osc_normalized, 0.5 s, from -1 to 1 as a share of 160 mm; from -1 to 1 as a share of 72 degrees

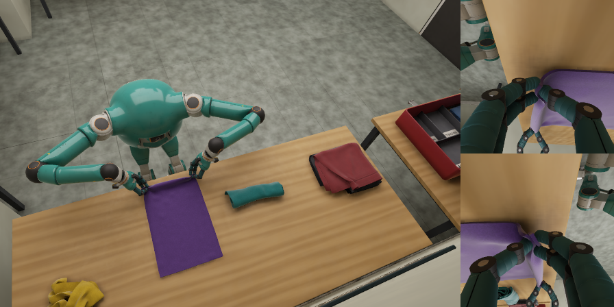R 409 -119 838, 0 46 -89, -100 6 2, 0, tips 0 -14 146, 12 4 147, -12 2 147. L 418 124 837, -2 -47 -88, 100 -1 -2, 0, tips 0 11 145, 12 -4 146, -12 -5 147. Base. Camera 1116 -74 2130, -48 27 -83, 37 92 8

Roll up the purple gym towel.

[0.010, -0.006, 0.043, 0.205, 0.091, -0.112, 1.00, 0.000, -0.009, 0.008, 0.000, 0.011, 0.007, 0.000, 0.008, 0.007, 0.008, 0.008, 0.051, -0.197, 0.112, 0.105, 1.00, 0.000, 0.060, 0.043, 0.000, -0.044, 0.025, 0.000, -0.045, 0.032, 0.000, 0.000, 0.000]
